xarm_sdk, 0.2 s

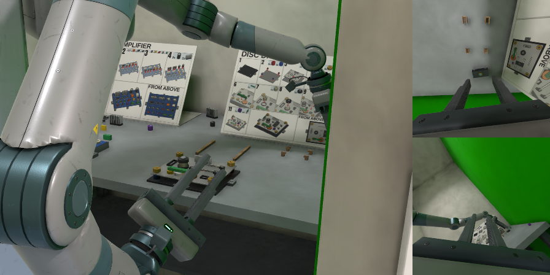R 221 -216 169, 81 36 46, 59 -43 -69, 30. L 782 42 52, 24 -24 -94, 71 71 0, 64. Base. Camera -197 -957 512, 46 83 -31, 88 -48 1
right.set_servo_cartesian([220.8, -216.1, 169.1, -56.1, -34.0, -86.4])
right.set_gripper_position(200)
left.set_servo_cartesian([782.3, 42.3, 51.9, 179.8, 19.9, 135.0])
left.set_gripper_position(423)
base.move(0.0, 0.0, 0.0)

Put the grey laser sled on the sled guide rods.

right.set_servo_cartesian([220.9, -216.2, 169.1, -56.2, -34.1, -86.4])
left.set_servo_cartesian([782.4, 42.8, 24.5, 179.7, 19.9, 135.0])
base.move(0.1, 0.1, 0.0)
